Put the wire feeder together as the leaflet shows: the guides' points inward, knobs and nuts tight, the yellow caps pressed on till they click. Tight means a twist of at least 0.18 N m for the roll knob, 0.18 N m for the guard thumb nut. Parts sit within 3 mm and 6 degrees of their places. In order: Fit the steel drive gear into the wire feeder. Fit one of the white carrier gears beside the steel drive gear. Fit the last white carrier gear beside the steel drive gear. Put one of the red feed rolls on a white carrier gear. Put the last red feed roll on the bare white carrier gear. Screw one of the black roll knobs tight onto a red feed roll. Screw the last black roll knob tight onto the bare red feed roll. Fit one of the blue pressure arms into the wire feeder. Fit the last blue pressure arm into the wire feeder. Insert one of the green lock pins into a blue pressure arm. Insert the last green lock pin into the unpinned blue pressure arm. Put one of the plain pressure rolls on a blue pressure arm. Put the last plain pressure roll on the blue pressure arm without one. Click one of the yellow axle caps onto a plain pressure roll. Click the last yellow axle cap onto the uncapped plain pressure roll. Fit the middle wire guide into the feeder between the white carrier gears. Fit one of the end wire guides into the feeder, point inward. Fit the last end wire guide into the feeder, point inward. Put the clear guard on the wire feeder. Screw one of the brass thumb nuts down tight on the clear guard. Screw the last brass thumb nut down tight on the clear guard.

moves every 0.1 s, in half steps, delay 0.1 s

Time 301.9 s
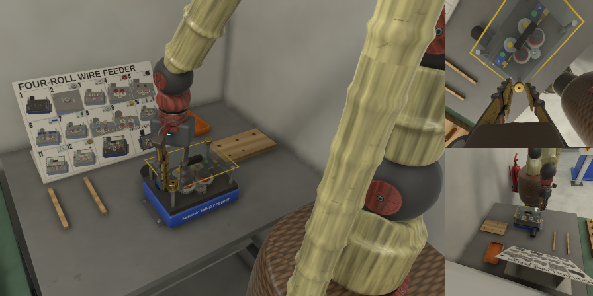C535 R483647416500600501599500489031e533492379

R502496499500392500500
R502498499500392500500
R502498499500392500500
R504496499500392500500
R504496499500394500500
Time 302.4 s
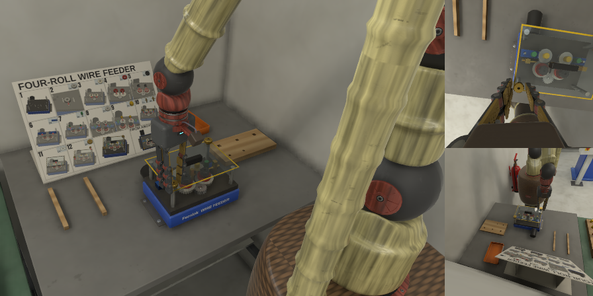C535 R483647417500600500562500579031e533493380

R504496499500394500500
R502498499500392500500
R502498499500392500500
R502496499500392500500
R504496499501392502500
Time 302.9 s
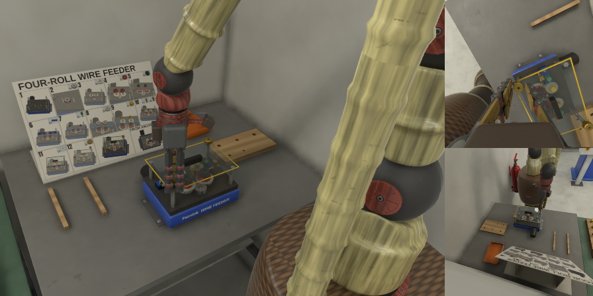C535 R483647417500600500467500594031e533493380

R504496499501392502500
R504498499500392500500
R502496499500392500500
R502498499500394500500
R502496499501394502500
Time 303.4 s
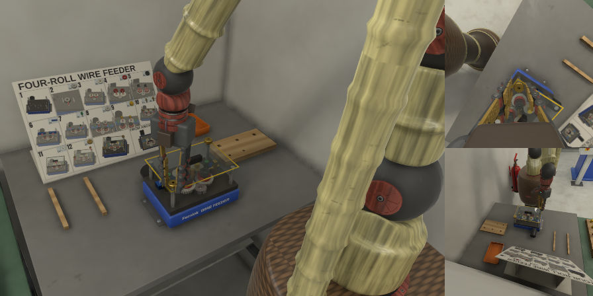C535 R483647416500600500402500522031e533493380

R502496499501392502500
R504496499500398500485
R504498499500422500500
R502498499500452500500
R503498501500478500500
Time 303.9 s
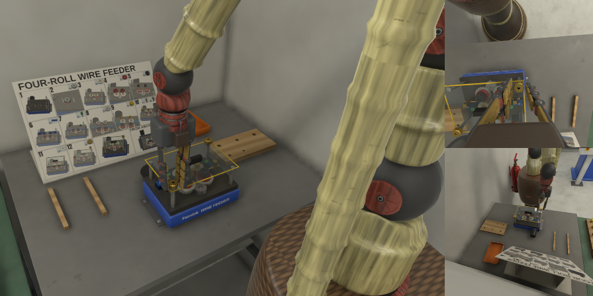C535 R483647416500600500419500441031e533493379

hold
R504498499501506502500
R504496499501522502500
R504496499500556500500
R504496499500588500490
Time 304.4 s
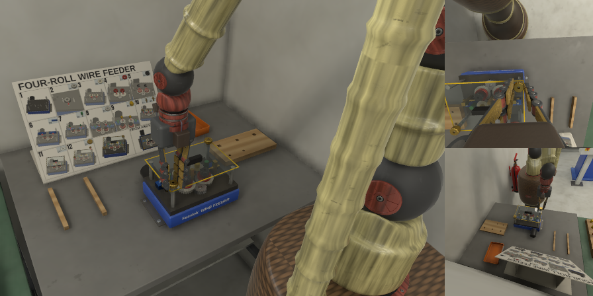C535 R483647417499600500416500446023e534493379

R504496499500602500500
R504496499500604500500
R504496499500604500500
R504496499498604501500
R504496499498604501500
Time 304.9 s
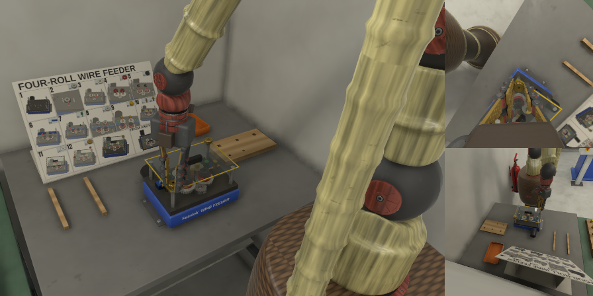C535 R483647417500600501407499537023e534492379

R502496499500604500500
R502496499500604500500
R502496499500604500500
R502496499500604500500
R502496499500604500500
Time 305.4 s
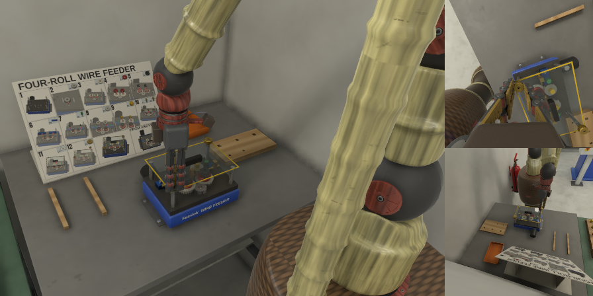C535 R483647417500600501478499598023e533493379

R502496499501606502500
R502496499501606502500
R502496499500604500500
R502496499500604500500
R502496499501604502500
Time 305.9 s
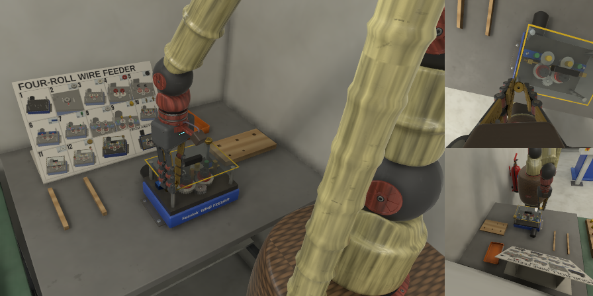C535 R483647416500600500569499573023e533493379

R502496499501604502500
R503496501501604502500
R503496501501604502500
R503496501500604500500
R503496501500606500500
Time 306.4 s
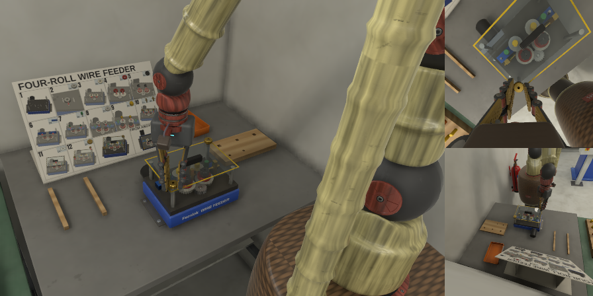C535 R483647416500600500599500484023e533493380

R503496501501606502500
R503496501501604502500
R503496501500604500500
R503496501502604499500
R503496501502604499500
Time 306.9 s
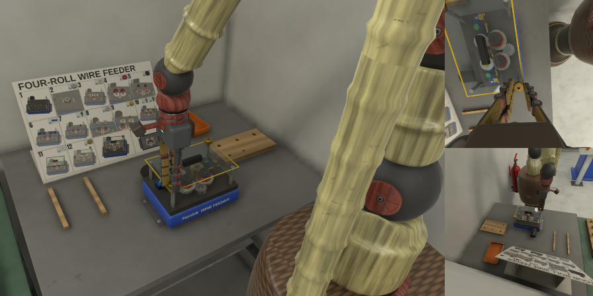C535 R483647416500600500541500409023e533493380

R504496500500602500510
R504496500500588500508
R504496500502570499500
R504496500502540499500
R504496499500514500500
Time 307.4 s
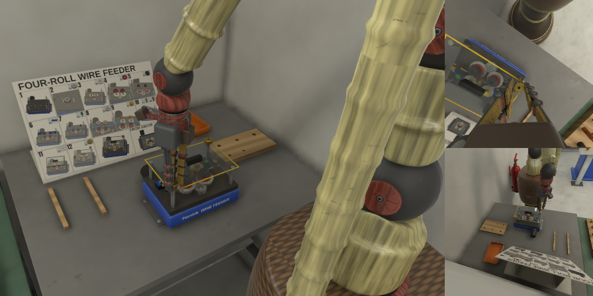C535 R483647417500600501464500407028e533493380

hold
hold
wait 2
R504496499500454500500
R504496499500410500500
R502496499500394500500
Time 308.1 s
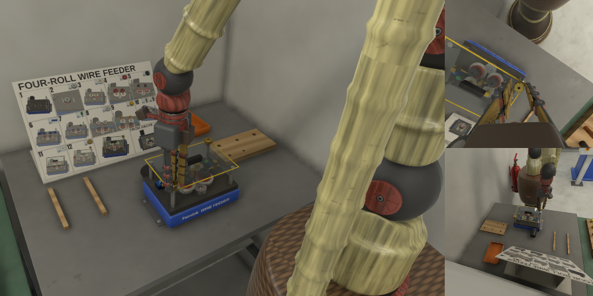C535 R483647416500600500474500403031e533493380

R502498499500392500500
R502498499500392500500
R504496499500392500500
R504496499500392500500
R504496500500392500500
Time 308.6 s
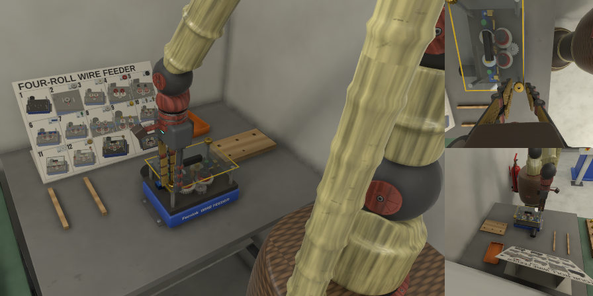C535 R483647416500600501568500426031e533492379

R503498501500392500500
R502496499500392500500
R502496499500392500500
R502496499500392500500
R504498499500392500500
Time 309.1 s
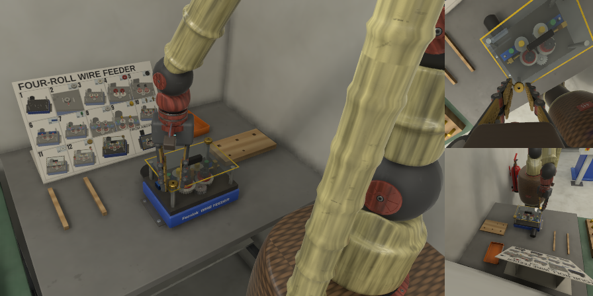C535 R483647416500600501598500519031e533492379

R504498499500392500500
R502496499500392500500
R502496499500392500500
R502496499500392500500
R504498499500394500500
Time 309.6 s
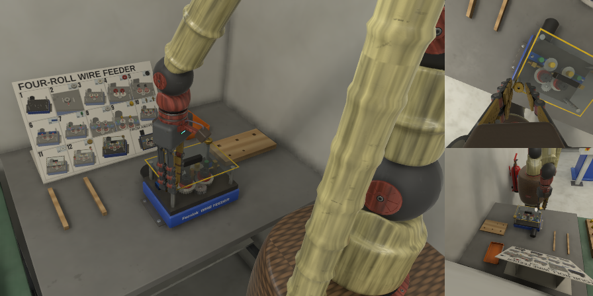C535 R483647416500600501536500593031e533492379

R503498501500394500500
R504496499500392500500
R502496499500392500500
R502496499500392500500
R502498499500392500500
